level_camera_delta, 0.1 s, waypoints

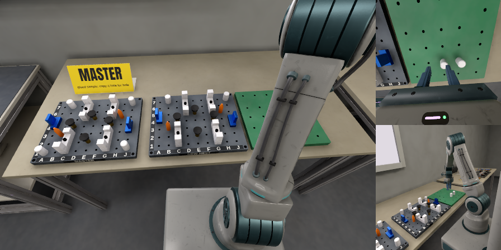R 390 527 455, 0 100 1, 100 0 6, 37. Base. Head -1 54. Camera 647, 0 81 58, 100 0 0

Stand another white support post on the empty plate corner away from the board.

R519513486499500500501 B500500500 E499500
